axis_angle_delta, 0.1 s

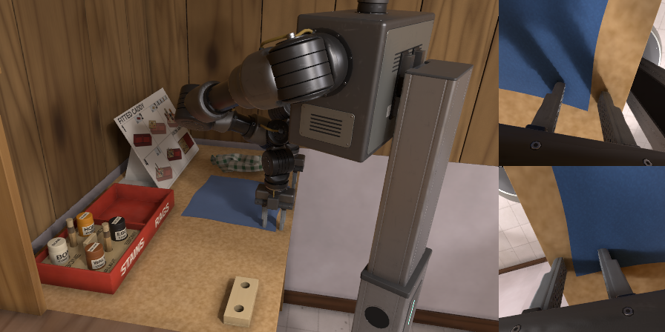R 349 -225 13, 1 -1 -100, 93 38 1, 40. L 248 16 13, 1 0 -100, -93 -38 -1, 41. Base. Camera -282 902 683, 52 -74 -42, -81 -59 3

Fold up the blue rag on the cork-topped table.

right position: 0.4 0.1 -0.4; rotation: 0.55 0.83 0.00 0.5; gripper: 1.6
left position: 0.3 0.2 -0.4; rotation: -0.19 0.98 0.00 0.7; gripper: 1.6
base: 0.0 0.0 0.0
